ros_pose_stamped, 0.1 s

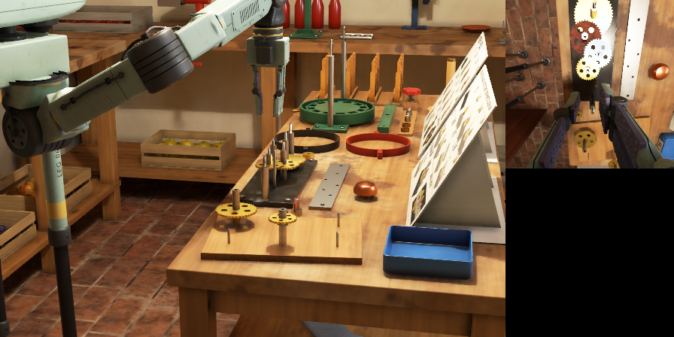R 557 353 198, 0 -1 -100, 94 34 0, 28. Base. Camera 1512 -1152 603, -53 80 -29, 84 55 -1
pose: {position: {x: 0.5573, y: 0.3527, z: 0.1980}, orientation: {x: 0.573, y: 0.820, z: -0.002, w: 0.003}}
gripper: {position: 0.0282}
base: {forward: 0.0000, left: 0.0000, turn_left: 0.000}

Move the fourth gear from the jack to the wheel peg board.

pose: {position: {x: 0.5450, y: 0.3688, z: 0.1517}, orientation: {x: 0.573, y: 0.820, z: 0.000, w: 0.001}}
base: {forward: -0.0001, left: -0.0002, turn_left: 0.000}
